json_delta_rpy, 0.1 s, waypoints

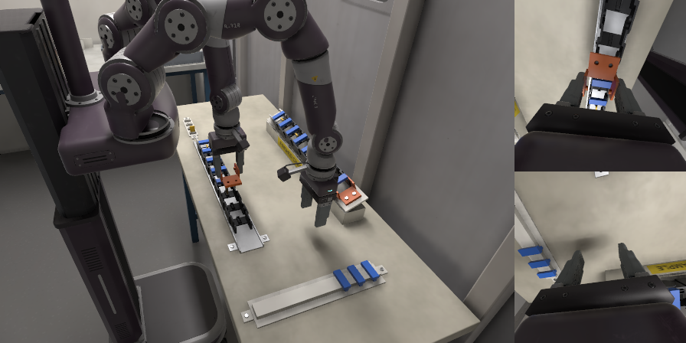R 424 -336 79, 0 0 -100, 0 100 0, 64. L 269 -110 95, 0 0 -100, -100 1 0, 55. Base. Camera 57 -860 658, 30 75 -59, 93 -36 2

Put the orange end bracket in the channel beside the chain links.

{"right": {"position": {"x": 0.3, "y": -0.9, "z": -1.2}, "rotation": {"roll": -0.2, "pitch": -0.2, "yaw": 0.3}}, "left": {"position": {"x": 0.1, "y": -0.7, "z": -0.2}, "rotation": {"roll": 0.1, "pitch": 0.0, "yaw": 0.0}, "grip": 0.48}, "base": {"forward": -3.7, "left": -50.6, "turn_left": 0.0}}
